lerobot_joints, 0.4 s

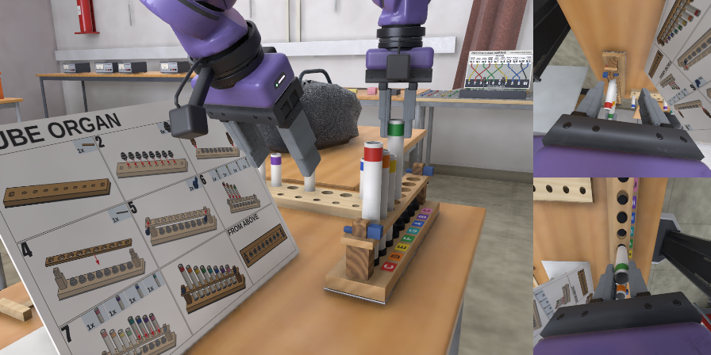R joints 115 37 57 131 73 76 141, 341 -98 207, -1 0 -100, -96 -27 1, 24. L joints 111 76 53 126 -48 -62 -46, 380 180 216, -7 -57 -82, 99 -11 0, 62. Torso joints 815. Base. Camera 117 603 330, 54 -80 -27, -83 -55 -2
{"right_j1.pos": 114.8, "right_j2.pos": 36.7, "right_j3.pos": 57.0, "right_j4.pos": 131.1, "right_j5.pos": 73.5, "right_j6.pos": 75.5, "right_j7.pos": 140.6, "right_grip.pos": 26, "left_j1.pos": 110.5, "left_j2.pos": 76.0, "left_j3.pos": 52.8, "left_j4.pos": 126.0, "left_j5.pos": -47.5, "left_j6.pos": -61.5, "left_j7.pos": -45.7, "left_grip.pos": 66, "t1.pos": 815.2, "forward.pos": 0.0, "left.pos": 0.0, "turn_left.pos": 0.0}

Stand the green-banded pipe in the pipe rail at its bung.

{"right_j1.pos": 114.2, "right_j2.pos": 36.8, "right_j3.pos": 56.2, "right_j4.pos": 130.8, "right_j5.pos": 72.7, "right_j6.pos": 74.9, "right_j7.pos": 140.5, "right_grip.pos": 0, "left_j1.pos": 110.5, "left_j2.pos": 76.0, "left_j3.pos": 52.8, "left_j4.pos": 125.9, "left_j5.pos": -47.5, "left_j6.pos": -61.5, "left_j7.pos": -45.7, "left_grip.pos": 66, "t1.pos": 815.2, "forward.pos": 0.0, "left.pos": 0.0, "turn_left.pos": 0.0}
